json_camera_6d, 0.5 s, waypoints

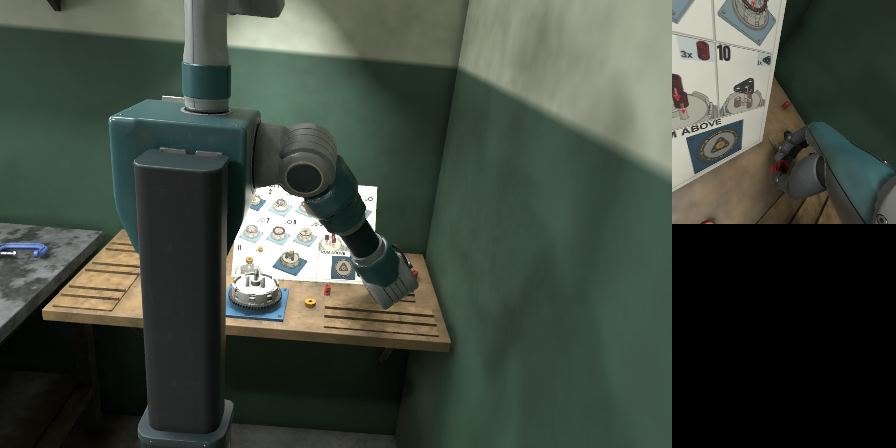R 80 135 1493, -8 92 37, 86 -12 49, 12, tips 15 33 124, 24 59 125, 7 60 125, -10 42 58, -22 41 53. Base. Camera 757, 9 -92 -38
{"arm": {"position": [0.080, 0.135, 1.493], "rotation": [-0.500, -0.362, 0.786, 0.862, -0.125, 0.491], "gripper": 0.012, "thumb": [0.015, 0.033, 0.124], "index": [0.024, 0.059, 0.125], "middle": [0.007, 0.060, 0.125], "ring": [-0.010, 0.042, 0.058], "little": [-0.022, 0.041, 0.053]}, "base": [0.000, 0.000, 0.000]}

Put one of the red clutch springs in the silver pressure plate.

{"arm": {"position": [0.075, 0.118, 1.466], "rotation": [-0.551, -0.363, 0.752, 0.832, -0.171, 0.527], "gripper": 0.000, "thumb": [0.015, 0.040, 0.122], "index": [0.024, 0.057, 0.124], "middle": [0.007, 0.056, 0.124], "ring": [-0.010, 0.042, 0.058], "little": [-0.021, 0.041, 0.053]}, "base": [0.000, 0.000, 0.000]}
